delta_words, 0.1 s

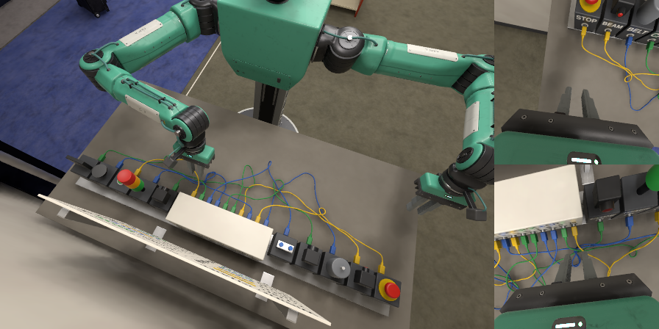R -153 679 274, -9 97 -24, -93 0 36, 21. L 499 632 145, -10 96 -24, -93 -1 36, 21. Base. Camera 819, 2 91 40, 100 -2 0

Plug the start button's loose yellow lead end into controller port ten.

R right 1 up 2 away 8 tipaway 0 open 40 L right 0 tipaway 0 B500500500
